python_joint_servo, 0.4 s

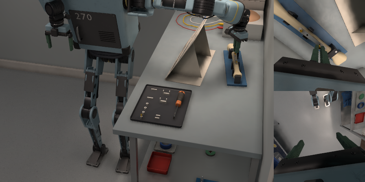R joints 169 -1 -147 139 -39 22 -112, 278 -111 203, 0 0 -100, 0 100 0, 110. L joints 123 69 98 83 80 66 157, -110 741 101, -1 0 -100, -80 -60 1, 8. Torso joints 482. Base. Camera 1792 782 1060, -79 -26 -55, -29 96 -2
right.servo_j([2.941, -0.016, -2.565, 2.420, -0.686, 0.385, -1.963])
right.gripper.move(0.110)
left.servo_j([2.151, 1.203, 1.715, 1.456, 1.398, 1.155, 2.743])
left.gripper.move(0.008)
torso.move(0.482)
base.move(0.000, 0.000, 0.000)

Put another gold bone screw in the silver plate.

left.servo_j([2.150, 1.216, 1.741, 1.446, 1.392, 1.130, 2.745])
left.gripper.move(0.000)
